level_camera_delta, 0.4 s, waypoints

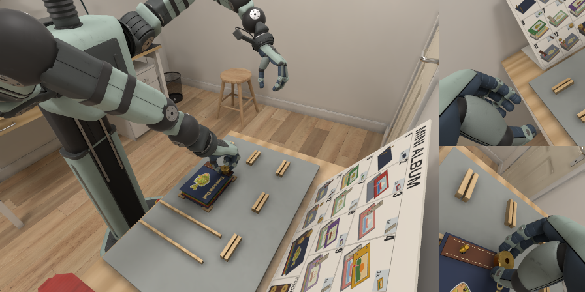R -24 479 491, -1 100 0, 86 1 51, 17, tips 13 24 104, 20 53 105, 5 55 105, -9 36 47. L 121 341 686, -23 91 -35, -83 0 56, 30, tips 13 -18 104, 18 -61 105, 3 -61 105, -11 -61 102. Base. Camera 534, -5 63 77, 100 8 0

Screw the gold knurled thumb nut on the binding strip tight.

R502500499500587499486t502509498i499496499m500494498r501499501 L500500500500500500501t500500500i500500500m500500500r500500500 B500500500
